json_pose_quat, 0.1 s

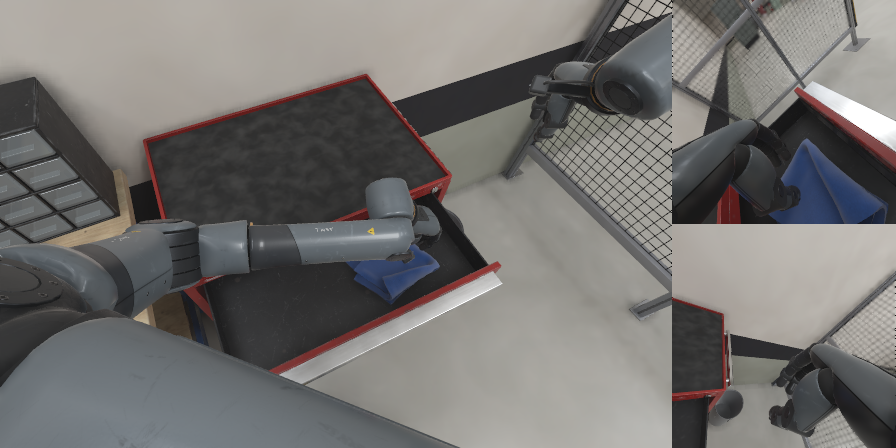R 630 -136 1262, 13 1 -99, 99 6 13, 26, tips 17 25 123, 25 68 125, 6 68 125, -14 68 121. L 527 -6 958, -2 12 -99, -67 74 10, 36, tips 17 -20 123, 26 -73 124, 6 -73 124, -15 -73 121. Camera 115 24 1644, 50 18 -84, 34 -94 0
{"right": {"position": [0.630, -0.136, 1.262], "rotation": [0.046, 0.683, 0.727, 0.050], "gripper": 0.026, "thumb": [0.017, 0.025, 0.123], "index": [0.025, 0.068, 0.125], "middle": [0.006, 0.068, 0.125], "ring": [-0.014, 0.068, 0.121]}, "left": {"position": [0.527, -0.006, 0.958], "rotation": [0.014, -0.356, 0.932, 0.060], "gripper": 0.036, "thumb": [0.017, -0.020, 0.123], "index": [0.026, -0.073, 0.124], "middle": [0.006, -0.073, 0.124], "ring": [-0.015, -0.073, 0.121]}}

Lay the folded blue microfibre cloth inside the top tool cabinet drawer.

{"right": {"ring": [-0.015, 0.068, 0.120]}, "left": {"position": [0.514, 0.032, 0.964], "rotation": [0.046, -0.394, 0.916, 0.064], "middle": [0.006, -0.074, 0.125]}}
